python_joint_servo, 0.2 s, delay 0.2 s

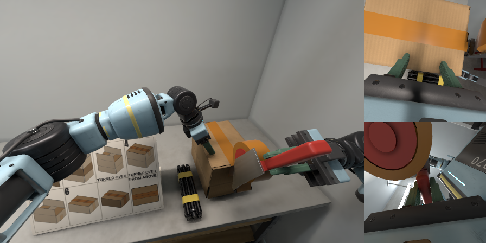R joints 49 57 -15 115 148 -70 89, 382 -193 1123, -17 98 0, -88 -16 -45, 22. L joints 110 7 -81 72 91 -70 -19, 569 -95 1005, 9 -47 -88, -99 -15 -2, 70. Torso joints 433. Base. Head 0 34. Camera 188 0 1361, 83 0 -56, 0 -100 0
right.servo_j([0.856, 0.997, -0.263, 2.015, 2.580, -1.218, 1.547])
right.gripper.move(0.022)
left.servo_j([1.923, 0.126, -1.407, 1.255, 1.597, -1.216, -0.328])
left.gripper.move(0.070)
torso.move(0.433)
base.move(0.000, 0.000, 0.000)
head.move(-0.001, 0.599)

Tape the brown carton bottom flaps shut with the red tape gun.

right.servo_j([0.888, 1.028, -0.260, 2.013, 2.567, -1.288, 1.533])
right.gripper.move(0.000)
left.servo_j([1.939, 0.154, -1.408, 1.306, 1.595, -1.201, -0.260])
left.gripper.move(0.062)
torso.move(0.431)
head.move(-0.002, 0.600)
